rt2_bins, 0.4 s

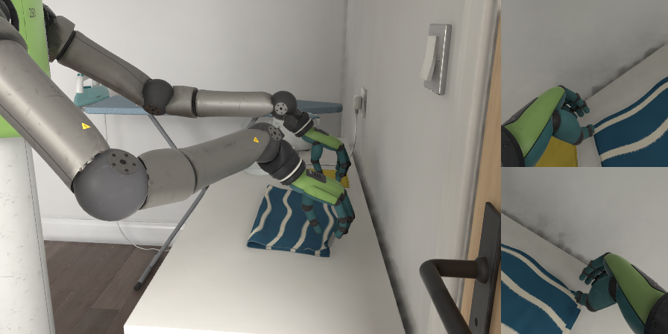R 648 -195 50, 15 9 -98, 95 -30 12, 21, tips 15 29 124, 21 65 125, 4 65 125, -12 65 122, -27 67 110. L 764 108 52, 11 -3 -99, -95 30 -12, 23, tips 15 -28 124, 21 -66 125, 4 -66 125, -13 -66 121, -27 -68 110. Camera 320 -1061 442, 19 94 -28, 98 -20 0

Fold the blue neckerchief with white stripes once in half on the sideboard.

0 93 139 183 133 143 128 150 128 124 128 128 132 128 128 131 128 128 132 128 128 132 128 91 140 182 132 141 128 149 128 133 128 128 124 128 128 124 128 128 123 128 127 123 128
